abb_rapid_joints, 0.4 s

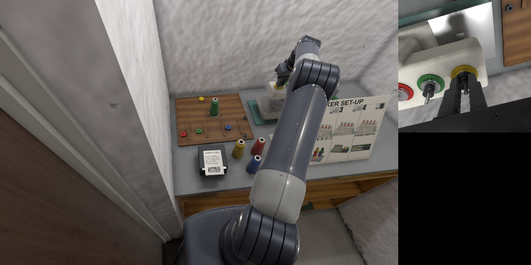R joints 30 70 30 9 66 -34, 690 -331 209, 28 1 -96, -2 100 0, 14. Torso joints 591. Base. Head -7 54. Camera 15 143 818, 58 -7 -81, -13 -99 0
MoveAbsJ [30.4,69.6,30.4,9.3,66.3,-34.3], vmax, fine, tool0;
g_MoveTo 14.3;
Set_torso [591.5];
Set_base [0.0,0.0,0.0];
Set_head [-7.3,54.0];

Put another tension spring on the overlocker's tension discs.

MoveAbsJ [30.4,69.5,30.7,9.2,66.2,-33.7], vmax, fine, tool0;
g_MoveTo 28.3;
Set_base [0.0,0.1,0.0];
Set_head [-7.2,53.9];
